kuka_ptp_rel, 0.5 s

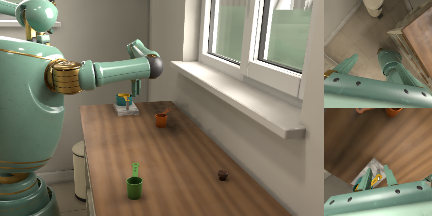R joints 110 33 -88 92 -125 116 92, 565 -156 115, 0 0 -100, -95 -32 0, 34. L joints 21 135 14 129 164 -91 63, 366 303 246, 0 0 -100, 0 -100 0, 110. Torso joints 189. Base. Camera -610 -1194 541, 76 57 -30, 61 -79 3

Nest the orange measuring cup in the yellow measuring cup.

R: PTP_REL {A1 1.68, A2 5.21, A3 -3.19, A4 2.69, A5 2.44, A6 -2.99, A7 -22.01}
